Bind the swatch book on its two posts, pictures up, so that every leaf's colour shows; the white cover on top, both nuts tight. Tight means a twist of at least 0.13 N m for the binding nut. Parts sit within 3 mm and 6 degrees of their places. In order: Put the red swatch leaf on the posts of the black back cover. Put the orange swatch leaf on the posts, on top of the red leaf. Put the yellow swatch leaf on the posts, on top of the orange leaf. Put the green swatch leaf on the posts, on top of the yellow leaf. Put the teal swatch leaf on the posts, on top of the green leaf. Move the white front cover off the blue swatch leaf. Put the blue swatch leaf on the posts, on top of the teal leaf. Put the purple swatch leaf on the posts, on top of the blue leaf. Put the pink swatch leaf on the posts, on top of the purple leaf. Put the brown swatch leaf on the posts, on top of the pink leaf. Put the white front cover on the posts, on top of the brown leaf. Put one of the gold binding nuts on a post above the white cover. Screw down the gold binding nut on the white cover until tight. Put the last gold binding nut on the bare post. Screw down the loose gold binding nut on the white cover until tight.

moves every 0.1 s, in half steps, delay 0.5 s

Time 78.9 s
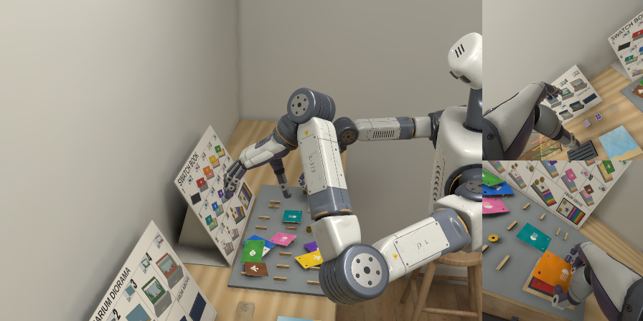C525 R560737694513599490404515524033t515513611i516578610m507545562r490542556l478542551e660684700 L503650531500600500598500480096t515512623i521394624m504394625r487393622l472396602e542659469

hold
hold
R500504498502502498500
R498506498505502494500
R498506498
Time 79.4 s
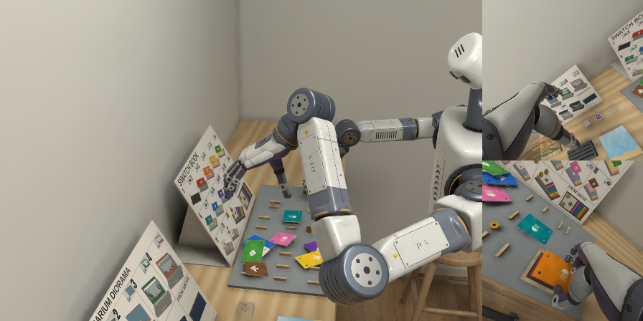C525 R562740695515598491404516521033t515513611i516578610m507545562r490542556l478542551e661685699 L503650531500600500598500480096t515512623i521394624m504394625r487393622l472396602e542659469

R498506500502500496500
R500506500
R500504500
R500504500
hold
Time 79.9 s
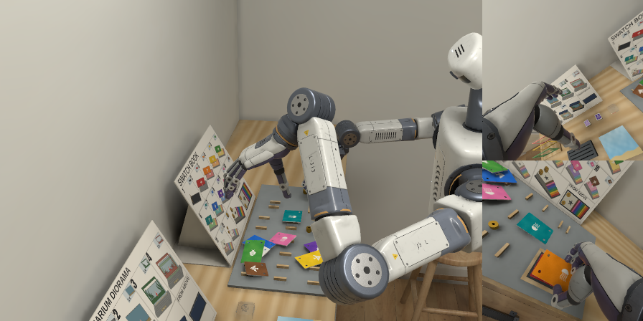C525 R562741695517598492404518522033t516513611i516578610m507545562r490543556l478542551e660684700 L503650531500600500598500480096t515512623i521394624m504394625r487393622l472396602e542659469

R500502500
R500502500
R500504498
R500504498
R502504500
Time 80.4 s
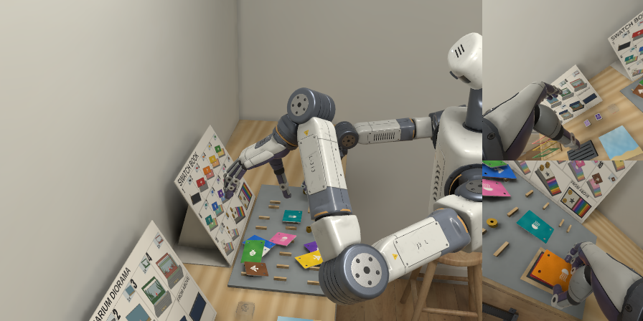C525 R562742695518598493404519523033t516513611i516579610m507545562r490543556l478542551e659684700 L503650531500600500598500480096t515512623i521394624m504394625r487393622l472396602e542659469

Rt499508499i500495500
R502504500
R500504500
hold
hold
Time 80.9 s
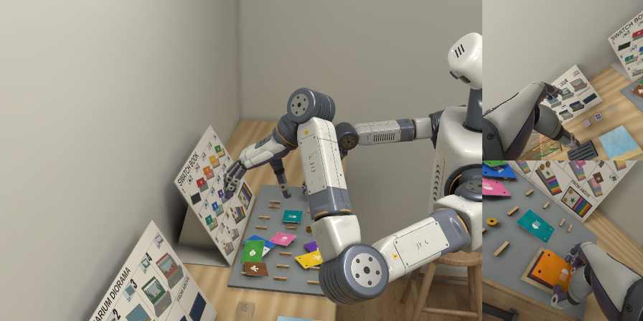C525 R562743695518598493404519523033t516513611i516579610m507545562r490543556l478542551e659685700 L503650531500600500598500480096t515512623i521394624m504394625r487393622l472396602e542659469

hold
R500496500504498500500
R500494500508498501500
R500492498510498501500
R500492498510498501500
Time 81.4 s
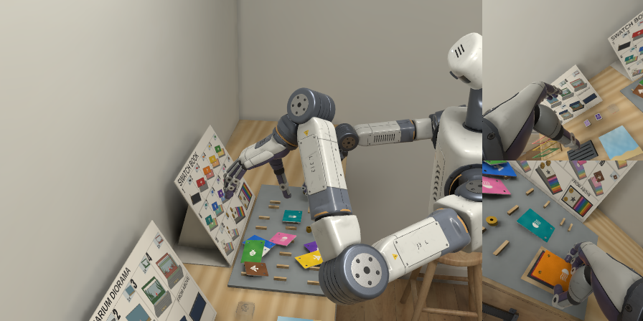C525 R562743695518598493404519523033t515514611i515579610m507545562r490543556l478542551e659685700 L503650531500600500598500480096t515512623i521394624m504394625r487393622l472396602e542659469

R500492500508498501500
R500496500506498501500
hold
R500502500
R500504500
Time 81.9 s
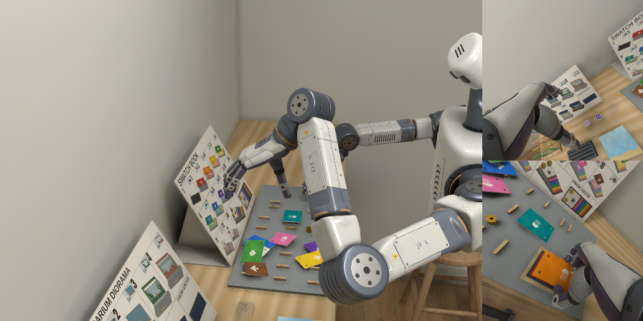C525 R562742695517598498404517522033t515514611i515579610m507545562r490543556l478542551e659684700 L503650531500600500598500480096t515512623i521394624m504394625r487393622l472396602e542659469

hold
hold
R500502500
hold
R502504498
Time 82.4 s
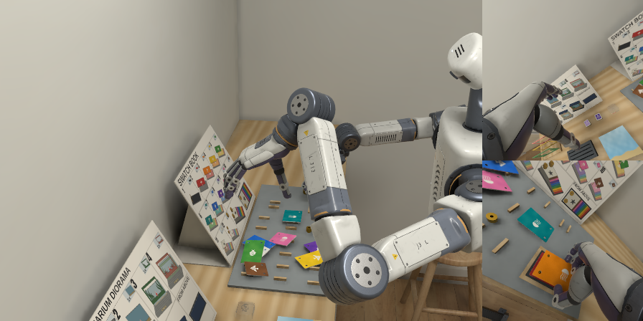C525 R562742695517599502404516522033t515514611i515579610m507545562r490543556l478542551e660684700 L503650531500600500598500480096t515512623i521394624m504394625r487393622l472396602e542659469

R500504500
hold
R498502502
R500504500
hold
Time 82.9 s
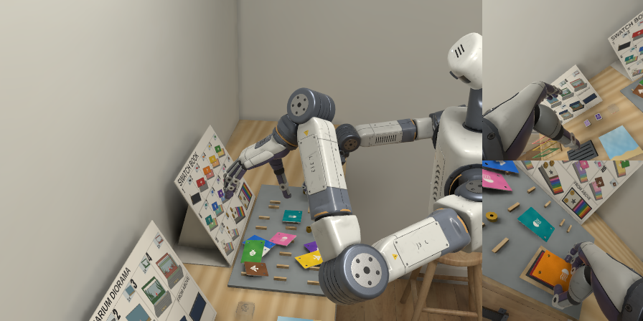C525 R562742695517599502404516522033t515514611i515579610m507545562r490543556l478542551e660684700 L503650531500600500598500480096t515512623i521394624m504394625r487393622l472396602e542659469

hold
hold
R500506500496502502500
R500514502492502503500
R500520502489502505500
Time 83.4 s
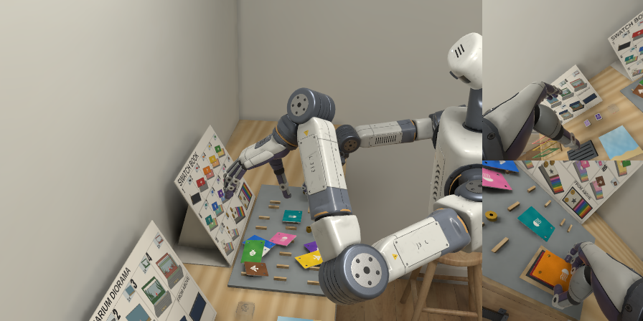C525 R562743695517599502404516522033t515514611i515579610m507545562r490543556l478542551e659685700 L503650531500600500598500480096t515512623i521394624m504394625r487393622l472396602e542659469

R500520500491502505500
R500516500493502505500
R502510500496502504500t501505499i500495499
Rt500502500i500498500
R500502500498500500500t500499502i500501502
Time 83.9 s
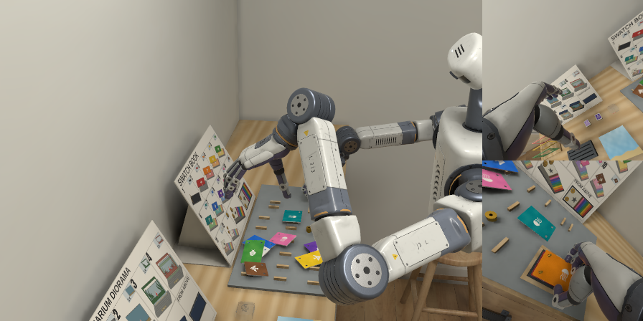C525 R562745695515599497404515522033t515514611i515579610m507545562r490543556l478542551e660686699 L503650531500600500598500480096t515512623i521394624m504394625r487393622l472396602e542659469

Rt500497505i500503506
Rt500496507i500503507
Rt500497505i500504506m500499502r500499501l500499501
Rt500498502i500505504
Ri500507503
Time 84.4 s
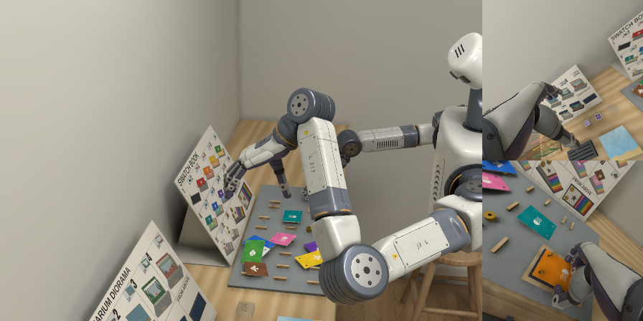C525 R562748695513599493404514523034t515513612i515580611m507545562r490543556l478542551e662688698 L503650531500600500598500480096t515512623i521394624m504394625r487393622l472396602e542659469

R500506498r500500501
R500498498i500509502
R500484498i500510502
R498460496i500510501
R497442490500502500500t500500497i500500497m500499510r500499509l501498508
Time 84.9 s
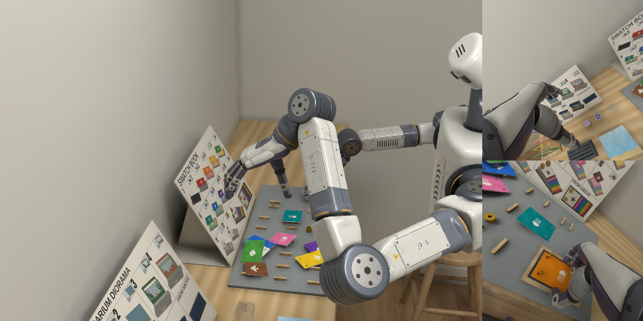C525 R562747695512599493403513523038t515509618i515580618m507544564r490542557l478541552e662688698 L504650531500600500598500480096t515512623i521394624m504394625r487393622l472396602e542659469

R495444469502510502500t500503499i500494500m500499509r500499508l501498507
R493462445504518502500t500500498i500495497m500500508r500499507l501499506
R490480417504526504500
R486494396503532506500
R483498380503538508500
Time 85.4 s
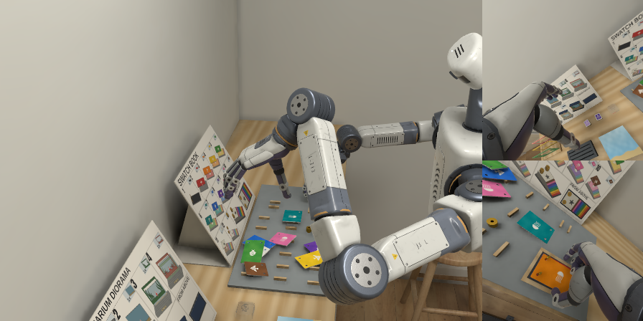C525 R562740694512599493404514523042t515509617i515589619m507544566r490541559l478540553e662685699 L503650531500600500598500480096t515512623i521394624m504394625r487393622l472396602e542659469

R482498374505540511500
R480500368503542510500
R478500371501540510500
R479500382501538508500
R484500394501534508500
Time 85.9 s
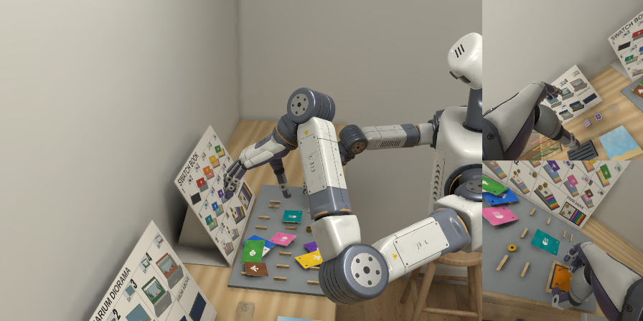C525 R559735674506600494411508545039t515509615i515584616m507543574r490540566l479539559e656693697 L503650531500600500598500480096t515512623i521394624m504394625r487393622l472396602e542659469

R490500419501526506500
R491500443500518504500
R490500455500512504500e483558404
R492502453500514502500e504576350
R495504443500518502500e511572322
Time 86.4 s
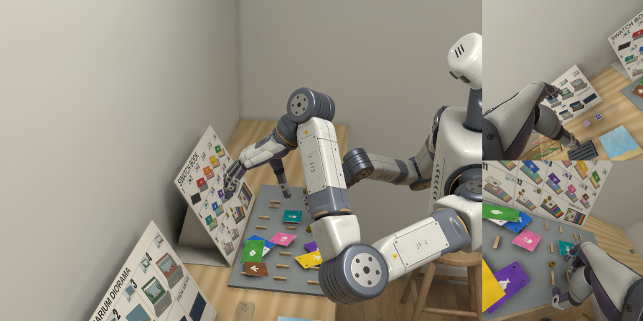C525 R554735644496600495430500572039t515509615i515584616m507544574r490540566l479539559e634720677 L503650531500600500598500480096t515512623i521394624m504394625r487393622l472396602e542659469

R492504433500522504500e504548330
R489504423499524506500e496528347
R487506426499524506500e493512381
R490510439499520506500
R492518457500514504500
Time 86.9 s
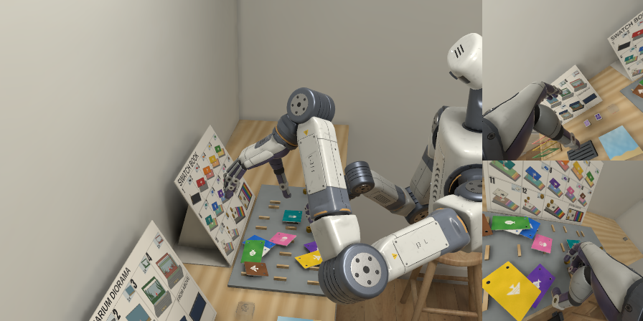C525 R552735631492600496441499581039t515509615i515584616m507544574r490540566l479539559e629735648 L503650531500600500598500480096t515512623i521394624m504394625r487393622l472396602e542659469

R494522473500508502500
R497520488
R498514496
hold
hold
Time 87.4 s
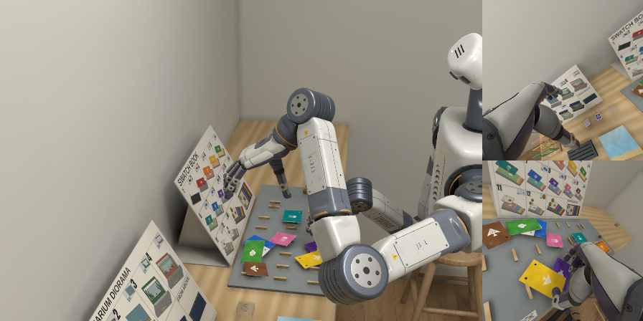C525 R549737615487599497457497590039t515509615i515584616m507544574r490540566l479539559e628738622 L503650531500600500598500480096t515512623i521394624m504394625r487393622l472396602e542659469

R500502500
hold
hold
R500510500
R500520500502502502500
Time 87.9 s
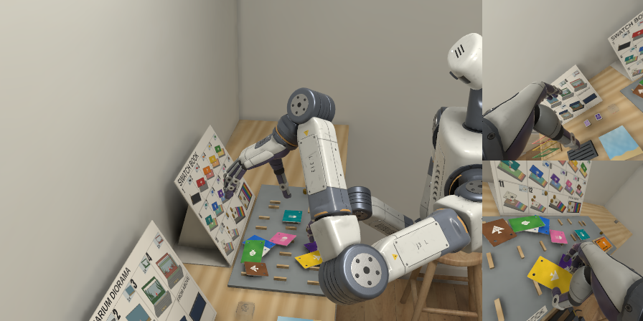C525 R548740613486599497458497591039t515509615i515584616m507544574r490540566l479539559e629738621 L503650531500600500598500480096t515512623i521394624m504394625r487393622l472396602e542659469

R500528500
R500528500
R500526502502500500500
R500522502
R500516502
R500510502
hold
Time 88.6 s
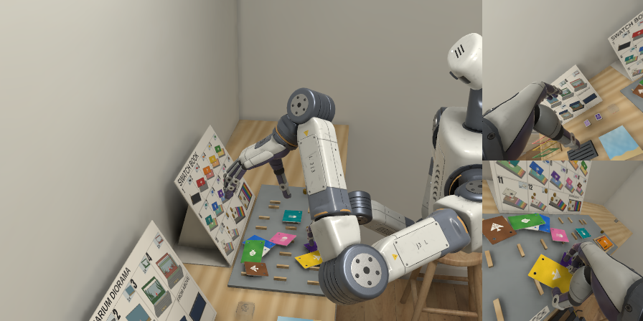C525 R548744613485599498459496591039t515509615i515584616m507544574r490540566l479539559e632739621 L503650531500600500598500480096t515512623i521394624m504394625r487393622l472396602e542659469

R500508500
Ri499501501
Rt500505493i500495493
Rt501505493
Rt501505493i501495493
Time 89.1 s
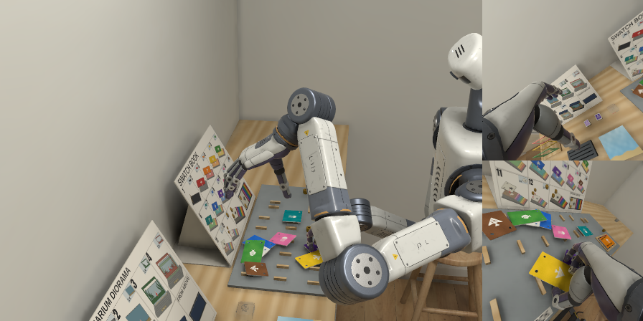C525 R548747613485599499459494591039t515509615i515584615m507544574r490540566l479539559e634739622 L503650531500600500598500480096t515512623i521394624m504394625r487393622l472396602e542659469

Rt500501501i500500501
Rt499503503i500497503m500500498r500500498l500500499
Rt499504503i500495502m500500497r500500497l500500497
Rt500504500i500496499m500500497
R500502500m500500497r500500497
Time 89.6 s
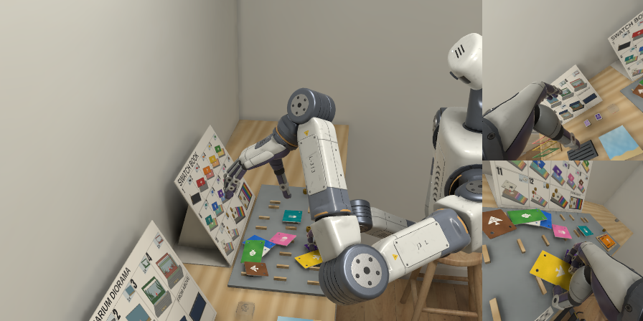C525 R548748613485599499459495591033t515513609i515579609m507544574r490540566l479539559e634739622 L503650531500600500598500480096t515512623i521394624m504394625r487393622l472396602e542659469

R500500500t500504498i501496498m500500497r500500497l501501498
R500496500t500505499i501495499m500500497l501501498
R500490500i501494499m500500497r500501497l501501498
R500486500t500506499m500500497l500500498
R500480500
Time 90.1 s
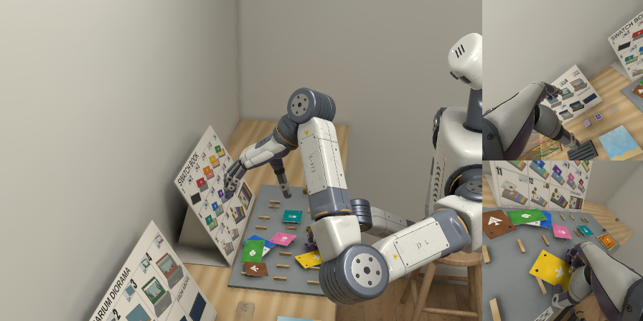C525 R548748613485599499459495591032t515514611i515579611m507544571r490540563l478539557e634739622 L503650531500600500598500480096t515512623i521394624m504394625r487393622l472396602e542659469

R502474500m500500497r500501498l500501498e486500503
R502472498
R500474498
R500478498i500493498m500501498r500501498l500501499
hold
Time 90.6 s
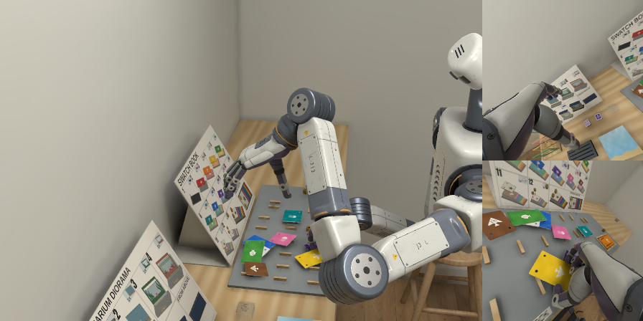C525 R548746613485599499459495591032t515514611i516579610m507544566r490541559l479540554e633739622 L503650531500600500598500480096t515512623i521394624m504394625r487393622l472396602e542659469

hold
hold
R500490504
R501480510500496500500
R503474532500490500500
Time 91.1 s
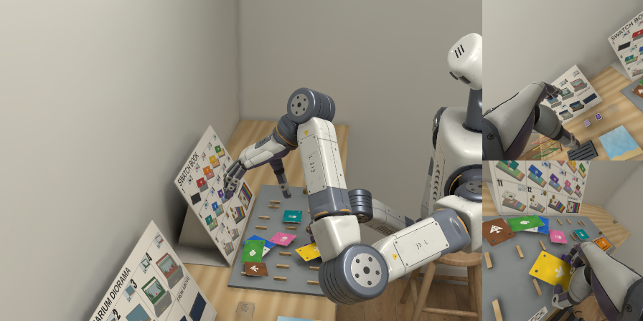C525 R549740613485599499459495591032t515514611i515579610m507544563r490542557l478542552e630738621 L503650531500600500598500480096t515512623i521394624m504394625r487393622l472396602e542659469

R509478559500482498500
R514486592498474496500e527498581
R518494612498466496500e545492603
R521498624498462496500e560484610
R522498629498460496500e572476609
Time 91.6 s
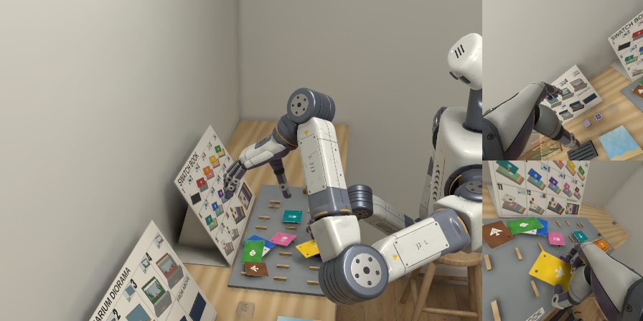C525 R549737615486599498456495590033t515514611i515579610m507545562r490542556l478542551e629738623 L503650531500600500598500480096t515512623i521394624m504394625r487393622l472396602e542659469

R522500627498460498500e579466606
R524502627498460498500
R524502627496460498500
R524500627496460500500
R523498625496462500500
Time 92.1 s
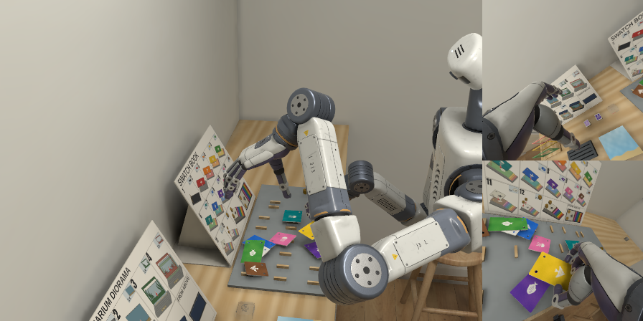C525 R553735642491599494433498574033t515514611i515579610m507545562r490542556l478542551e640736646 L503650531500600500598500480096t515512623i521394624m504394625r487393622l472396602e542659469

R523498619496464500500
R518498606496466500500
R513498594496470502500
R509502573496478502500
R507508557498484502500
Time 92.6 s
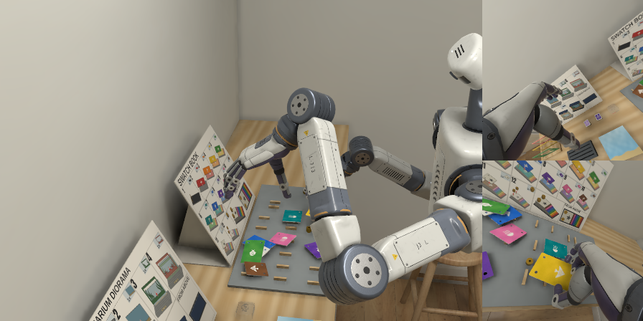C525 R559735673496599489412501547033t515514611i515579610m507545562r490542556l478542551e658723669 L503650531500600500598500480096t515512623i521394624m504394625r487393622l472396602e542659469

R505514537500490500500
R504518520500494500500
R503516508
R502512504500498500500
hold
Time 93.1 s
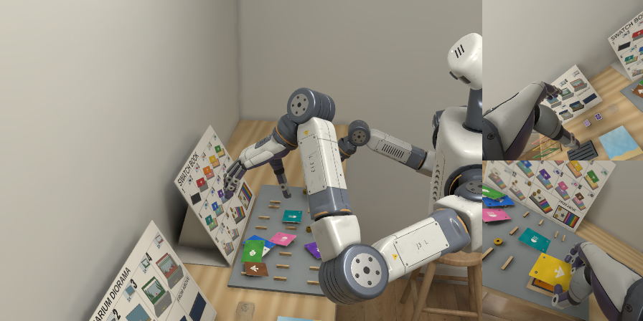C525 R562736694498599485403502526033t515514611i515579610m507545562r490542556l478542551e662714679 L503650531500600500598500480096t515512623i521394624m504394625r487393622l472396602e542659469

hold
hold
R498502500494500503500
R498504500489500507500
R500506500485500509500
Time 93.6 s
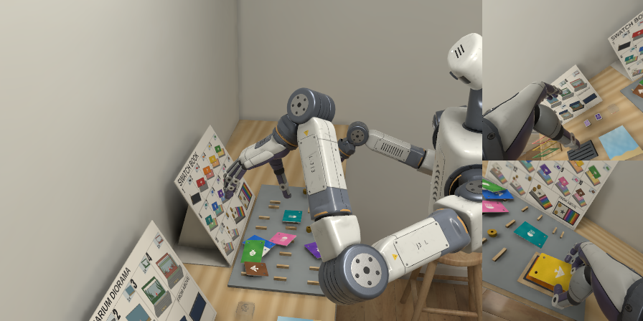C525 R563739697499599485403502522033t515514611i515579610m507545562r490542556l478542551e663714679 L503650531500600500598500480096t515512623i521394624m504394625r487393622l472396602e542659469

R500506500487500507500
R500506500491500505500
R500506500
R500506498
hold
R500504500
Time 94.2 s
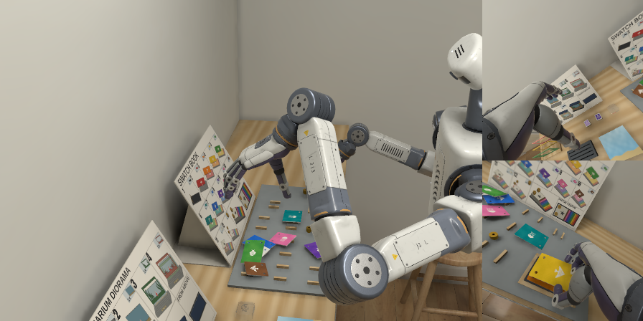C525 R563739697495597478402500522033t515514611i515579610m507545562r490542556l478542551e663715677 L503650531500600500598500480096t515512623i521394624m504394625r487393622l472396602e542659469

R500504500
R498504500
R498504498
hold
R502502500
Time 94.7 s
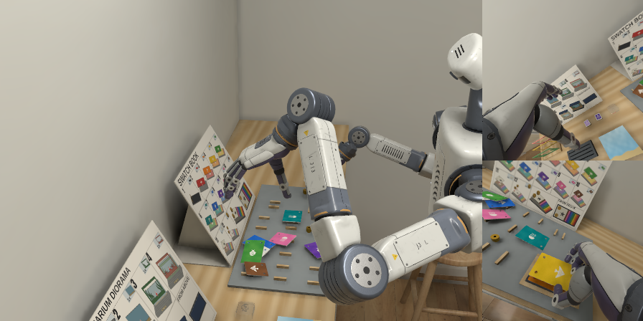C525 R563741697493597475403499522033t515514611i515579610m507545562r490542556l478542551e663716676 L503650531500600500598500480096t515512623i521394624m504394625r487393622l472396602e542659469

R502504500
R500504502
R500504500
R500504500
hold
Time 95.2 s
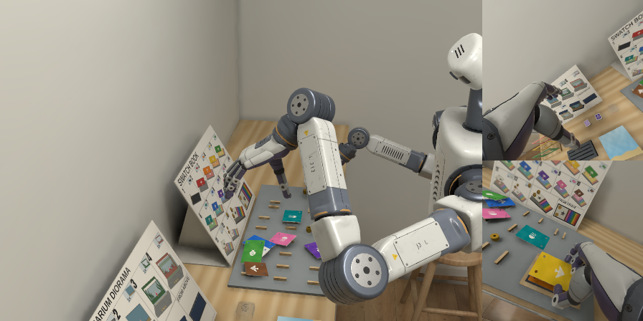C525 R562741697493597475402499522033t515514611i515579610m507545562r490542556l478542551e663716676 L503650531500600500598500480096t515512623i521394624m504394625r487393622l472396602e542659469

hold
hold
R498496500504500496500
R498492498511500495500
R498488498515500493500
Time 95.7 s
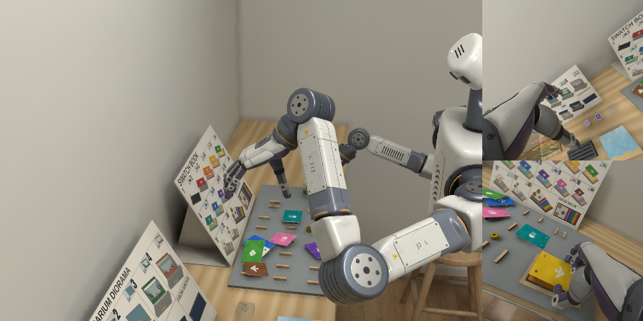C525 R562742697493597475402499522033t515514611i515579610m507545562r490542556l478542551e663716675 L503650531500600500598500480096t515512623i521394624m504394625r487393622l472396602e542659469

R500490496515500491500
R500494498511500493500
R500496498506498497500
R500500500
R500502500
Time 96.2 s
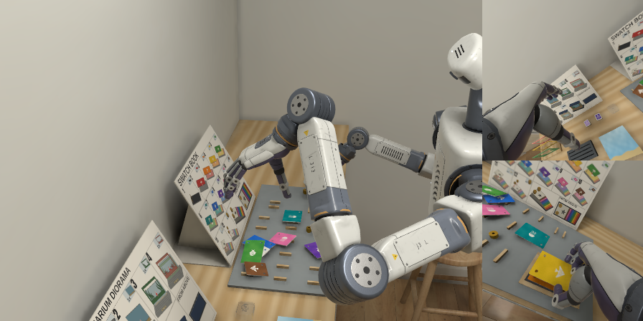C525 R562741697496598481402500522033t515514611i515579610m507545562r490542556l478542551e663715677 L503650531500600500598500480096t515512623i521394624m504394625r487393622l472396602e542659469

R498504500
R498504500
hold
R500502500
R500502500
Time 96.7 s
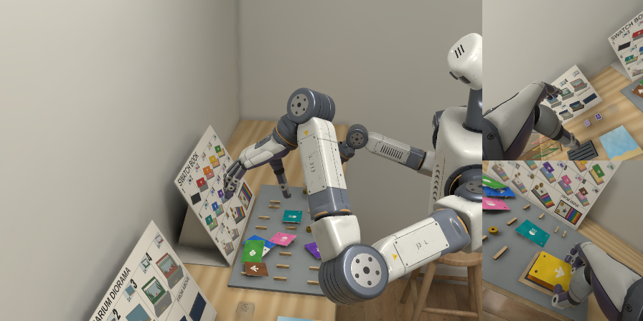C525 R563741696499599486402502521033t515514611i515579610m507545562r490542556l478542551e663714678 L503650531500600500598500480096t515512623i521394624m504394625r487393622l472396602e542659469

R502504500
R502504500
R500504502
R500504502
R498504500
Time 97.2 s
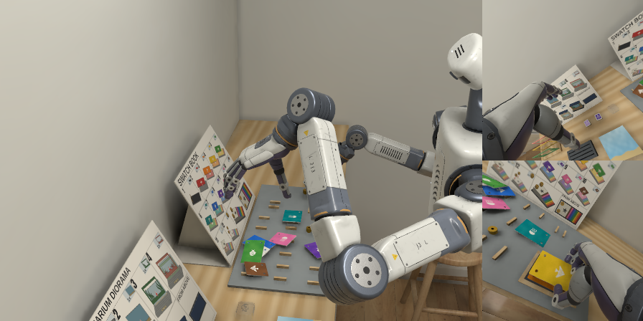C525 R562741696499599486402502521033t515514611i515579610m507545562r490542556l478542551e663714678 L503650531500600500598500480096t515512623i521394624m504394625r487393622l472396602e542659469

hold
hold
hold
R500496500504500498500
R500492500508500497500
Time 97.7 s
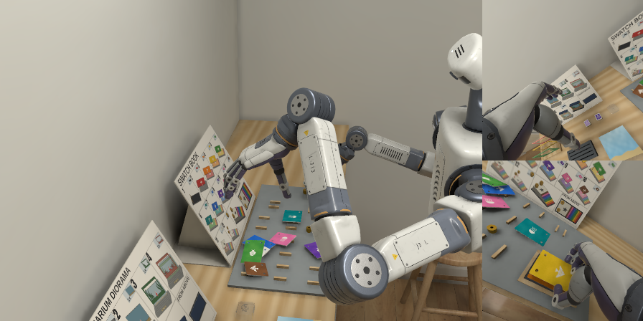C525 R562742697499599486402502521033t515514611i515579610m507545562r490542556l478542551e663714678 L503650531500600500598500480096t515512623i521394624m504394625r487393622l472396602e542659469

R500490498512500497500
R500492498510500497500
R500494498508500499500
R500496500506500499500
hold
R498502500
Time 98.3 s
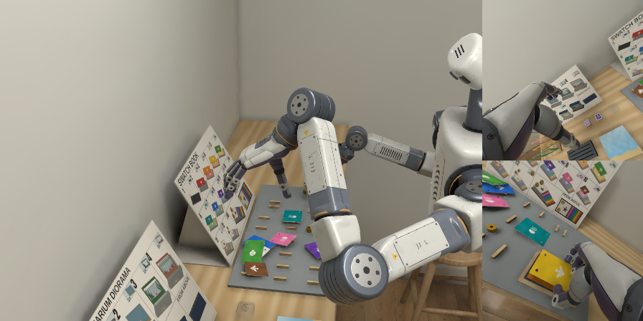C525 R562742697500599489402503522033t515514611i515579610m507545562r490542556l478542551e663714678 L503650531500600500598500480096t515512623i521394624m504394625r487393622l472396602e542659469

R498504498
R500504498
R500504498
hold
R500504498
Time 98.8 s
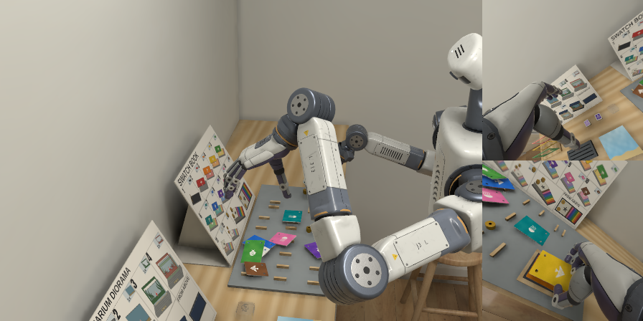C525 R562741697501600495402502522033t515514611i515579610m507545562r490542556l478542551e663713679 L503650531500600500598500480096t515512623i521394624m504394625r487393622l472396602e542659469

hold
R502504500
R500504502
hold
R498502500
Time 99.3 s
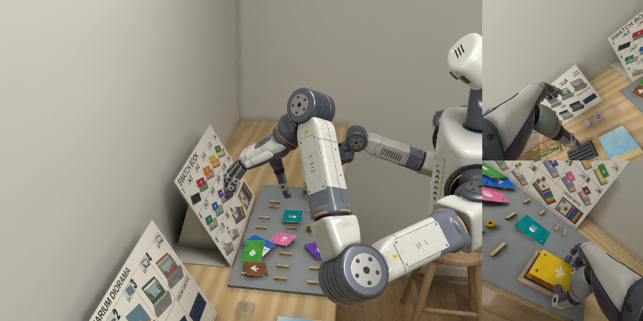C525 R562741696501600495402502522033t515514611i515579610m507545562r490542556l478542551e663714678 L503650531500600500598500480096t515512623i521394624m504394625r487393622l472396602e542659469

hold
hold
Rt501507498i501494499r499501499
R500500498
hold
